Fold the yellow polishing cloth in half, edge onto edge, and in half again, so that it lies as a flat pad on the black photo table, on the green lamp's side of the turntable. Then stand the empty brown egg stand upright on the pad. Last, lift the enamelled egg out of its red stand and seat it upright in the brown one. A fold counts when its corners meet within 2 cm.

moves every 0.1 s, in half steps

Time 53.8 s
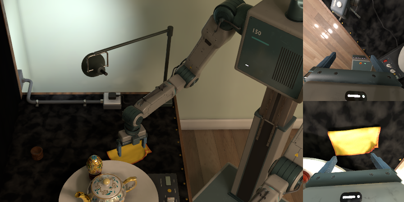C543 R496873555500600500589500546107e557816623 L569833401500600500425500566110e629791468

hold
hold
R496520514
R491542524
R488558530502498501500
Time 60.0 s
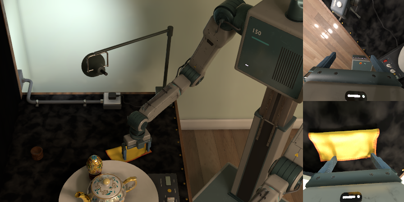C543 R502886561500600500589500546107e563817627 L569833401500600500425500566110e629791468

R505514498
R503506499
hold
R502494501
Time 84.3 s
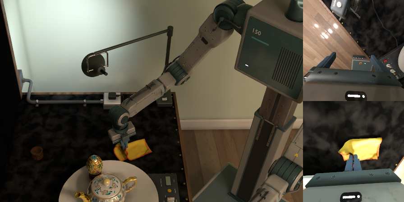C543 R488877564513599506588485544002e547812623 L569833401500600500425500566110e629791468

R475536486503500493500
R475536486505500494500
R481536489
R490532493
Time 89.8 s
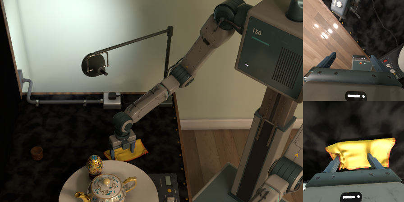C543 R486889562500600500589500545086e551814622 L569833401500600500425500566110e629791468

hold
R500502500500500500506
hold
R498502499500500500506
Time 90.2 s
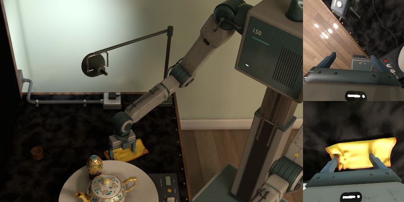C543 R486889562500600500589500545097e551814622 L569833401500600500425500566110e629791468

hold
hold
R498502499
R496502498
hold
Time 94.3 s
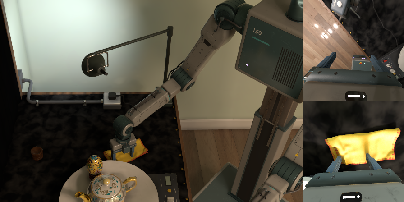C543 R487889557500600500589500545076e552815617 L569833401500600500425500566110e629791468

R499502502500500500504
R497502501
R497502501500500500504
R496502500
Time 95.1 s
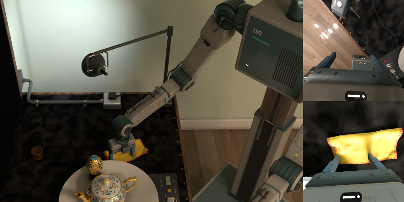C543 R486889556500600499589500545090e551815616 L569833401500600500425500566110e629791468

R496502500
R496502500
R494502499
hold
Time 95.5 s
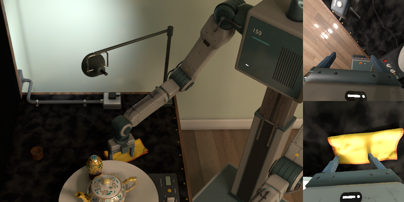C543 R485889556500600499589500545090e551815616 L569833401500600500425500566110e629791468

R496502500
hold
hold
hold
R499482502
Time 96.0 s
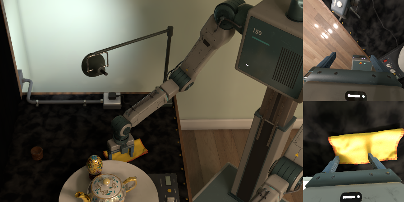C543 R485889556500600499589500545090e550815615 L569833401500600500425500566110e629791468

R496464500502500501497
R483450499
R469450497
R455458493500502500497
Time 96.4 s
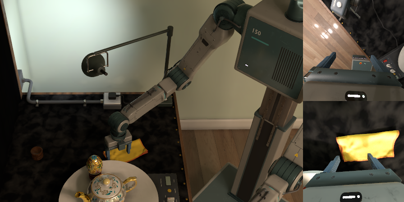C543 R481881555500600500589500545084e548814616 L569833401500600500425500566110e629791468

R450466490
R461478493500500500497
hold
R497494501500500500497
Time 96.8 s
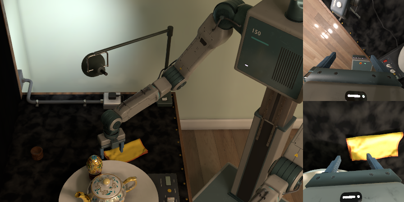C543 R474878554500600500590500545078e542811614 L569833401500600500425500566110e629791468

hold
R502496501500500500497
hold
R503498499500500500497
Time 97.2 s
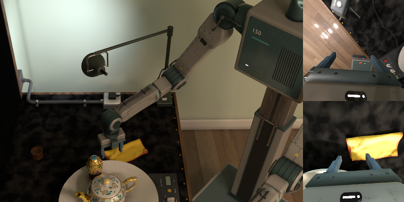C543 R474878554500600500590500544072e542811614 L569833401500600500425500566110e629791468

hold
R503496499500500500497
hold
R502496501500500500497
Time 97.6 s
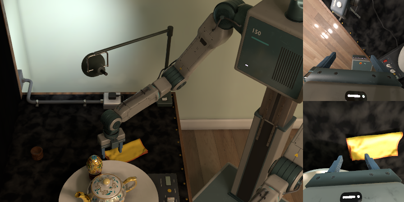C543 R474878554500600500590500544066e542811613 L569833401500600500425500566110e629791468

hold
R502498501500500500497
hold
R502496501500500500497
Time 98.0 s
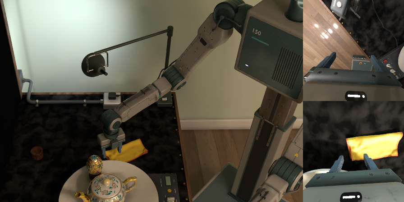C543 R474878554501600500590499544060e542811613 L569833401500600500425500566110e629791468

hold
R502496501499500502497
hold
R502498501500500500497
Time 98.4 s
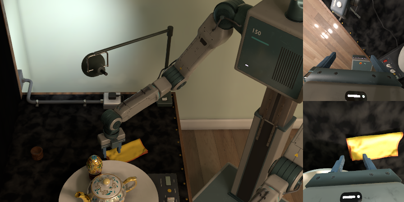C543 R474878554500600500590500544054e542811614 L569833401500600500425500566110e629791468

hold
R503496499500500500497
hold
R503496499500500500497
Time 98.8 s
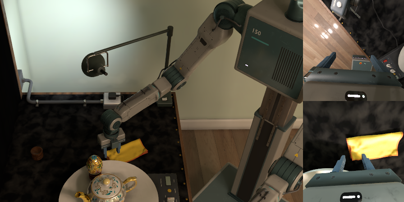C543 R474878554500600500590500544048e542811614 L569833401500600500425500566110e629791468

hold
R502500501500500500497
R496516505501500498500
R490536508503500495497
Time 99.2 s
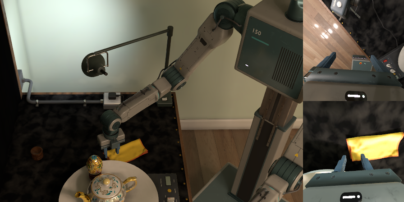C543 R474880554501600500590499544042e542811613 L569833401500600500425500566110e629791468

R488546508
R490544507502500496497
R497536503501500498500
R501528503
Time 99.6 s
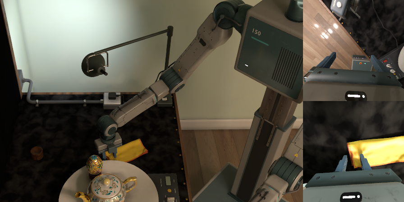C543 R472888555504600502590496544039e540811609 L569833401500600500425500566110e629791468

R504518502
hold
hold
R502504501500500500497
hold
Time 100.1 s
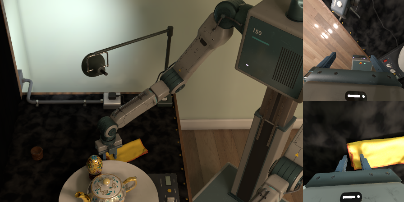C543 R472889555503600501590496544039e540811608 L569833401500600500425500566110e629791468

hold
hold
R502502501501500498497
hold
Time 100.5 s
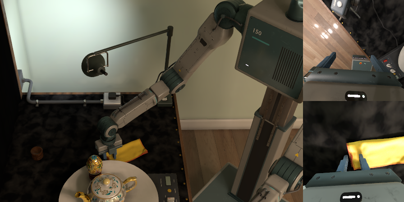C543 R472889555504600502589496544034e540811608 L569833401500600500425500566110e629791468

R502504501500500500497
R502504501500500500496
R504504502500500500497
R505504504500500500497
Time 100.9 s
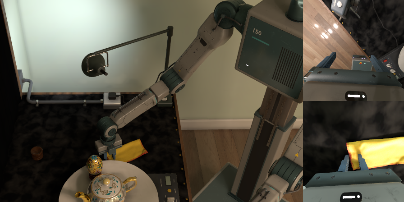C543 R472889555504600502589496544028e540811607 L569833401500600500425500566110e629791468

R505504504500500500497
R506502505500500500497
R506502505501500498497
R506502505501500498497
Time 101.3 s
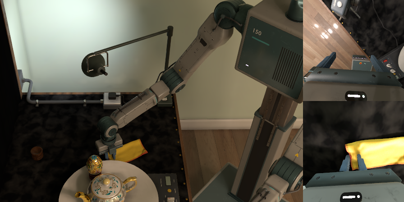C543 R473889556504600502589495545023e540811608 L569833401500600500425500566110e629791468

R507502503501500498497
R509502504501500498497
R509502504501500498497
R508502506501500498497
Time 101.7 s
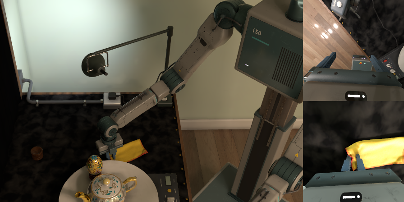C543 R474889556506600502589494545016e540811608 L569833401500600500425500566110e629791468

R508502506501500498497
R508502506502500496497
R509502504502500496497
R509502504503500495497
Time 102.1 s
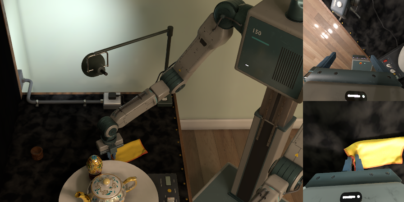C543 R474889556507600503589492545010e540811608 L569833401500600500425500566110e629791468

R511502505503500495500
R508502506503500495497
hold
R506504505
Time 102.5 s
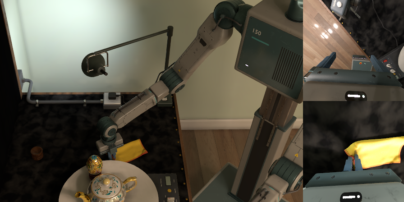C543 R475889557509599504589490545007e540811608 L569833401500600500425500566110e629791468

hold
hold
R523482513
R537462519
R548444524500500500500
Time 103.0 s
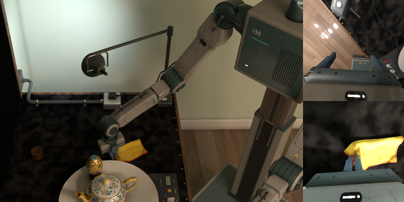C543 R478887558510599504589489545007e542811611 L569833401500600500425500566110e629791468

R552440526499500502500
R557450529498498504500
R561460530497496507500
R564478534496494509500
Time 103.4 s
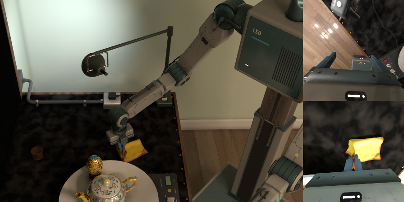C543 R487878563507600504589492546006e548812624 L569833401500600500425500566110e629791468

R566492535493492510500
R564506534494494508500
R560516532495494506500
R553526529497496505500
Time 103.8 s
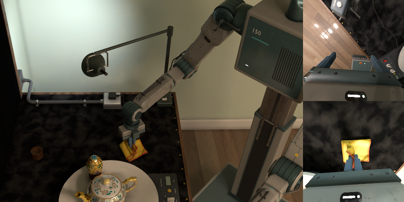C543 R496878568502600501587498549006e557812636 L569833401500600500425500566110e629791468

R546532524498498504497
R532524517
hold
R505500503500500500507
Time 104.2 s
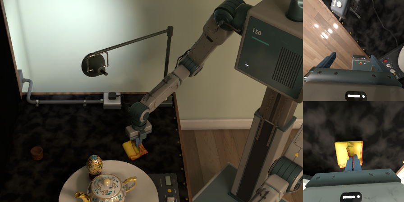C543 R503883572500600500587500550002e563812640 L569833401500600500425500566110e629791468

R502498501500500500507
hold
hold
hold
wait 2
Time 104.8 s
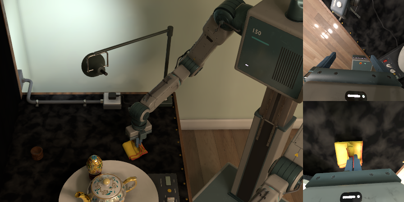C543 R504883572500600500587500550002e563812640 L569833401500600500425500566110e629791468

hold
R500498500500500500540
R502496501500500500540
R503496499500500500540
R503496499500500500540
R503498499500500500537
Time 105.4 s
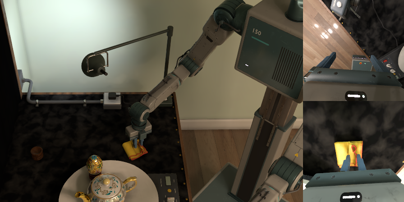C543 R504883572500600500587500550030e563812639 L569833401500600500425500566110e629791468

hold
R502498501
hold
R511498505
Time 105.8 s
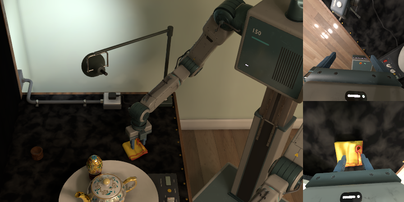C543 R504883572500600500587500550046e562812639 L569833401500600500425500566110e629791468

R527500513
R540504518
R545506521
R542510519
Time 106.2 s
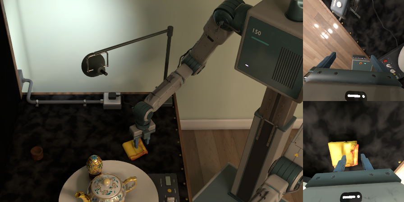C543 R509884574500600500587500550046e566812643 L569833401500600500425500566110e629791468

R536512517
R529514513
R528514511
R523510508
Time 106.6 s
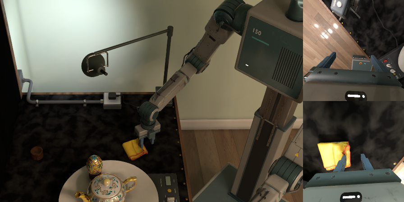C543 R514886577500600500587500550046e571812645 L569833401500600500425500566110e629791468

hold
hold
R502498501
R500486500
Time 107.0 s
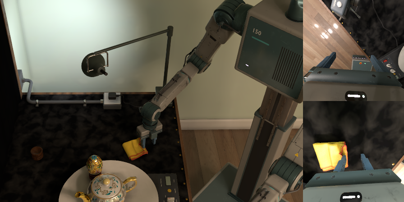C543 R516887578500600500587500550046e572812646 L569833401500600500425500566110e629791468

R499462497
R488446488500502500518
R472446470500506500500
R456456453500508500536
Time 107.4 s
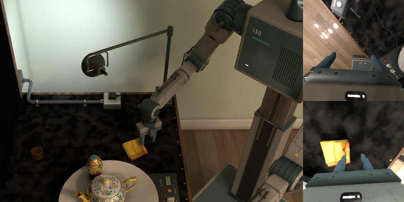C543 R514880576500600500587500549050e569811646 L569833401500600500425500566110e629791468

R445464442500508500500
R453472450500508500500
R472482470
hold
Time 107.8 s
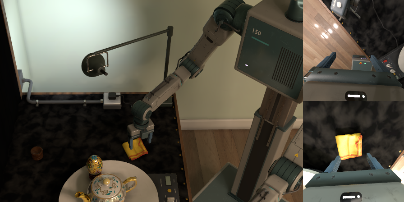C543 R505876567501600500589500545082e563813637 L569833400500600500425500566110e629791468

hold
hold
R502498501
R513506506
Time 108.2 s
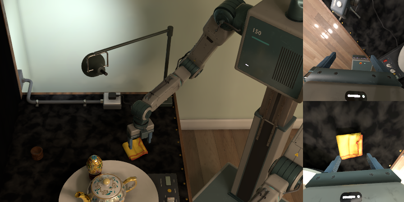C543 R505875567500600500590500544082e563813637 L569833401500600500425500566110e629791468

R533518515
R555530525
R565534530
R559536529
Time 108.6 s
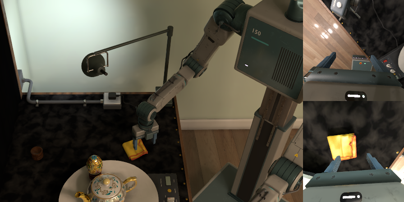C543 R512880570500600500590500545082e569814640 L569833401500600500425500566110e629791468

R545536523
R525536512
R514534504
R504526500
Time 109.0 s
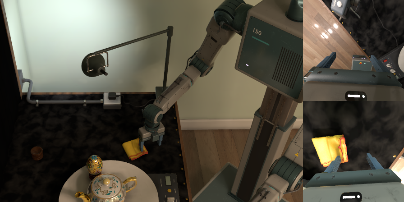C543 R518887573500600500590500545082e575814642 L569833401500600500425500566110e629791468

R504514502
R504502502
R510502502
R514502502
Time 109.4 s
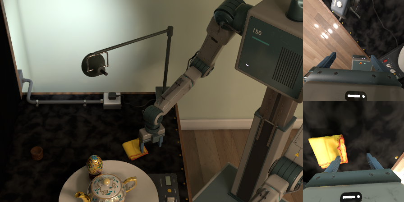C543 R519888573500600499590501545082e576814641 L569833401500600500425500566110e629791468

R517502501
R519500502
R521500503
R518500504
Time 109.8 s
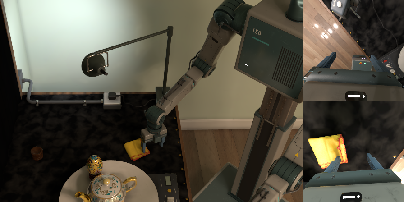C543 R521888573499600499590501544082e578814642 L569833401500600500425500566110e629791468

hold
R505490503
R502468501
R486450496
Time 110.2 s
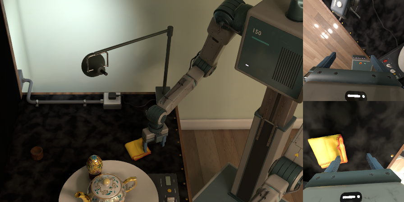C543 R522887573500600500590500544082e579814642 L569833401500600500425500566110e629791468

R465442486
R445448477
R431456468
R440466472
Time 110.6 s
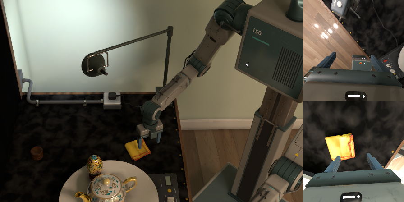C543 R514878570500600500590500545082e570814641 L569833401500600500425500566110e629791468

R464478483
hold
hold
hold
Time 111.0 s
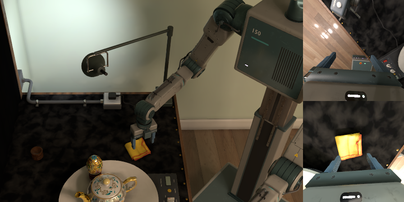C543 R509875567501600500590500545082e566814638 L569833401500600500425500566110e629791468

R502498501
R501502498502492501497
R499506493502478501500
R501508489503466499500
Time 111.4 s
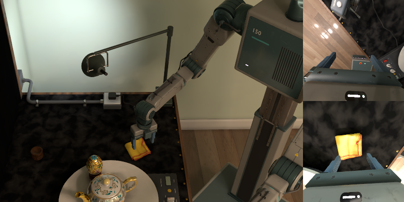C543 R509876567500600500587500549082e566814637 L569833401500600500425500566110e629791468

R500508487501460498500
R500508487501458498500
R499510488503458499497
R501510489503458499500
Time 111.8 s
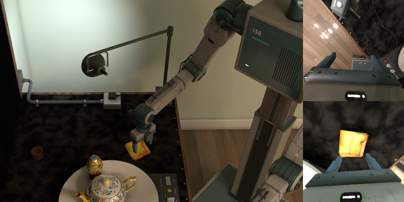C543 R509878565501600501575498566076e566815633 L569833401500600500425500566110e629791468

R499510488503458499497
R500510487503458499500
R500510487503458499497
R501508489500466500500
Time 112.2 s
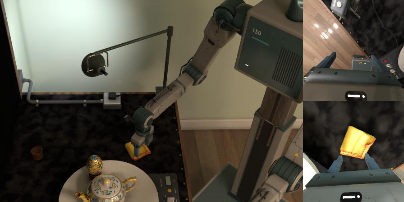C543 R508880563501600503555496583070e567817629 L569833401500600500425500566110e629791468

R500504496500480500497
hold
R502496501500498500497
hold
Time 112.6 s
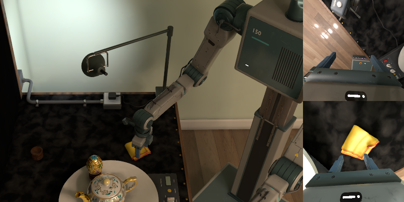C543 R508881562501600504545496589064e567817628 L569833401500600500425500566110e629791468

R502496501500500500497
R502498501
R502498501500502500497
hold
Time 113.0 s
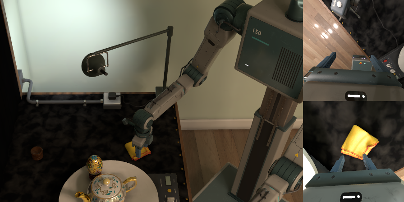C543 R508881562501600504545496589058e567817628 L569833401500600500425500566110e629791468

R502498501500500500497
hold
R502498501499500502497
hold
